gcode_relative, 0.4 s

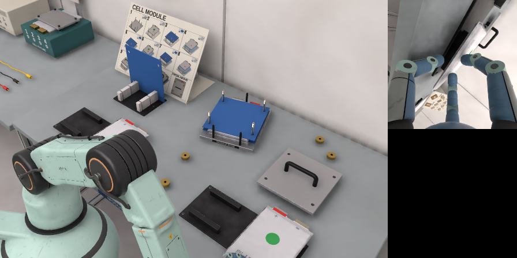R -128 -534 40, 74 -46 -48, 41 -26 88, 33, tips 0 -24 146, 21 12 147, -21 12 146. Base. Camera -670 -507 991, 74 13 -66, 16 -99 -2

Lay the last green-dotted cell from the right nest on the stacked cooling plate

G91 G1 X25.0 Y-15.7 Z-0.9 A0.0 B0.0 C0.0 S32.7
